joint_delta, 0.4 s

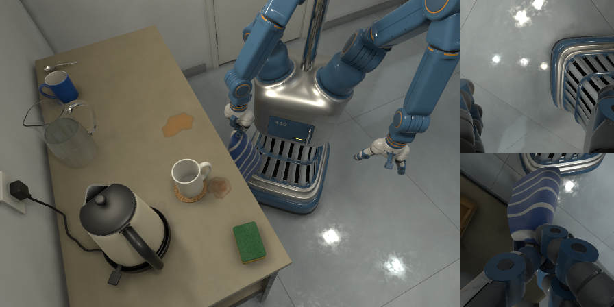R joints -60 47 -70 139 52 31 -128, 323 -169 753, 0 1 -100, 19 98 1, 0, tips 0 -3 115, 19 7 119, -20 7 119. L joints -2 21 -35 137 -19 16 77, 290 330 722, 0 0 -100, 0 -100 0, 115, tips 0 72 116, 15 -71 117, -15 -71 117. Torso joints 16. Camera 951 52 1584, -51 -22 -83, -33 94 -4

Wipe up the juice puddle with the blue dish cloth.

R390404366481269574343500t500511492i496490494m505490495 L500501500500500499500500
